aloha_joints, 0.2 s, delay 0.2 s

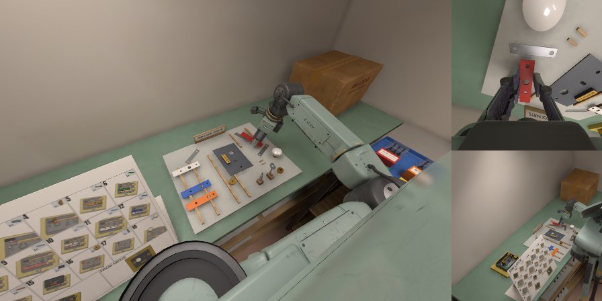R joints 102 91 -84 93 -79 82 -38, 599 -415 47, 26 13 -96, -49 87 -2, 24. Torso joints 615. Base. Head -30 48. Camera 224 -40 543, 58 -34 -74, -50 -87 0
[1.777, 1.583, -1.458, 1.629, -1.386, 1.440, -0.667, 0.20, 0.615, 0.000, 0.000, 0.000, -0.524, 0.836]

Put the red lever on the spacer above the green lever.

[1.769, 1.591, -1.453, 1.628, -1.360, 1.512, -0.913, 0.13, 0.615, 0.000, 0.000, 0.000, -0.524, 0.836]
